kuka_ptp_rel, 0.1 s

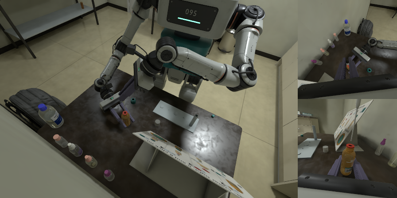R joints 13 24 -14 75 -81 58 -86, 534 -120 36, 41 86 -31, 90 -43 0, 41. L joints 73 6 -65 85 -116 76 9, 525 -140 240, 27 -51 -82, -88 -47 0, 12. Torso joints 365. Base. Camera 828 73 695, -58 -19 -79, -38 92 6

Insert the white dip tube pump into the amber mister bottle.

R: GRIP(35.2)
L: GRIP(9.7)
